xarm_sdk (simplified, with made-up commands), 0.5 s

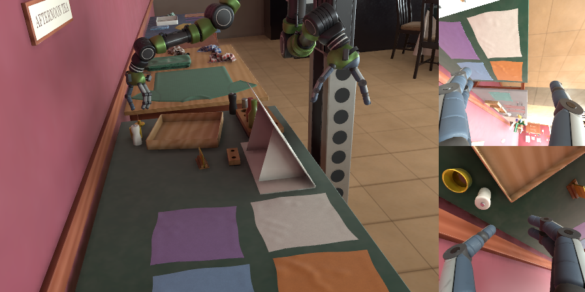R 699 -19 190, 0 31 -95, -78 60 19, 54, tips 0 -36 145, 12 35 147, -12 35 146. L 67 556 343, 19 42 -89, -97 23 -9, 126, tips 0 75 145, 12 -74 147, -12 -74 147. Base. Camera 511 1633 743, -7 -90 -42, -99 11 -7
right.set_servo_cartesian([698.7, -19.5, 189.5, 168.6, 14.1, -130.3])
right.set_gripper_position(362)
right.move_thumb(0.0, -36.2, 145.2)
right.move_index(11.5, 34.8, 146.5)
right.move_middle(-11.5, 34.6, 146.3)
left.set_servo_cartesian([67.0, 556.4, 342.7, -174.0, 27.0, -100.8])
left.set_gripper_position(850)
left.move_thumb(0.0, 75.2, 145.4)
left.move_index(11.5, -74.1, 146.5)
left.move_middle(-11.5, -74.1, 146.5)
base.move(0.0, 0.0, 0.0)

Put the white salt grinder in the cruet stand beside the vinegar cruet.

right.set_servo_cartesian([729.0, -52.3, 215.2, 177.2, 2.8, -111.3])
right.set_gripper_position(364)
right.move_thumb(0.0, -36.4, 145.2)
right.move_index(11.5, 35.1, 146.6)
right.move_middle(-11.5, 35.0, 146.3)
left.set_servo_cartesian([67.1, 556.4, 342.7, -174.0, 27.0, -100.8])
base.move(-0.1, -0.1, 0.0)
